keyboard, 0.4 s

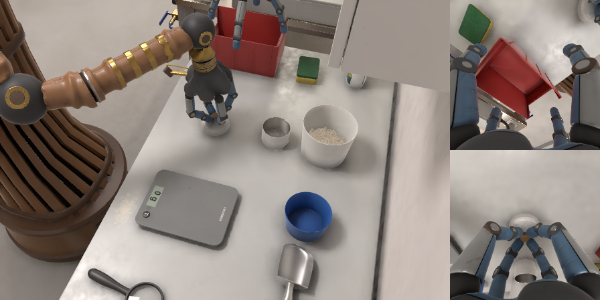R -24 923 866, 13 99 -2, 88 -11 46, 18, tips 0 -19 175, 18 0 174, 0 18 174, -18 0 175. L 69 797 1126, 0 100 0, -29 0 -96, 195, tips 0 110 179, 110 0 179, 0 -110 179, -110 0 179. Camera 1866, 0 78 63, 100 -1 0

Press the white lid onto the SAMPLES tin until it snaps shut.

R> d3 r12 s1 x15 thumb 0 1 0 index -1 1 0 ring 1 1 0
